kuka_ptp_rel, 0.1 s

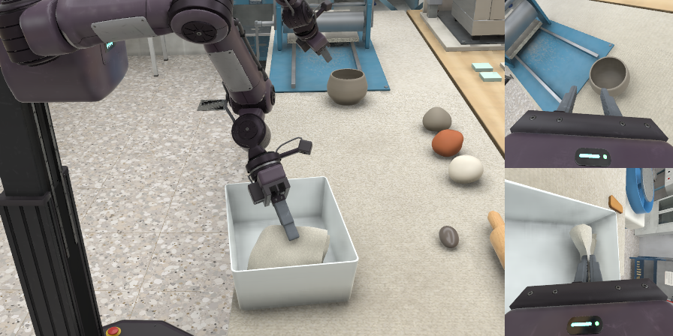R joints 101 11 -141 98 -78 -22 -13, 501 -262 97, 37 -61 -70, 9 -73 68, 3. L joints 100 64 -122 75 -51 -31 -54, 591 600 168, 38 58 -72, 54 -77 -34, 45. Torso joints 840. Camera 516 -1153 721, -8 88 -48, 100 7 -5

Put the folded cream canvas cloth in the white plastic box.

R: PTP_REL {A1 -0.49, A2 0.63, A3 0.32, A4 -0.27, A5 1.72, A6 -0.23, A7 -0.67}
R: GRIP(1.0)
